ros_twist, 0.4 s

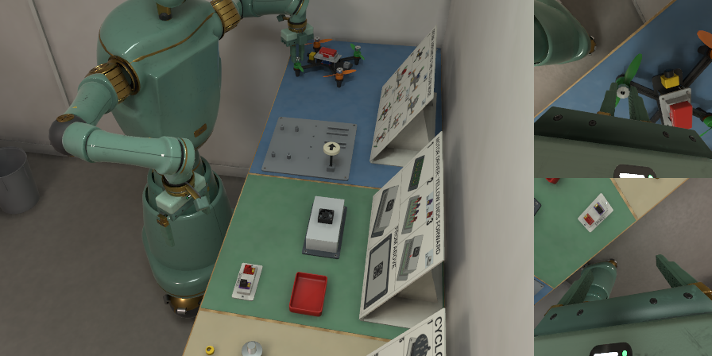R 539 -435 1067, 0 0 -100, 0 -100 0, 110. L 201 491 928, 0 0 -100, 42 91 0, 21. Base. Camera 1234 -983 2006, -46 56 -68, 80 60 -4

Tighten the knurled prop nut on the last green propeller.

right_twist: {linear: {x: 0.000, y: 0.000, z: 0.000}, angular: {x: 0.00, y: 0.00, z: 0.00}}
right_gripper: {position: 0.110}
left_twist: {linear: {x: 0.001, y: 0.000, z: 0.000}, angular: {x: 0.00, y: 0.00, z: -0.01}}
left_gripper: {position: 0.036}
cmd_vel: {linear: {x: 0.000, y: 0.000}, angular: {z: 0.000}}
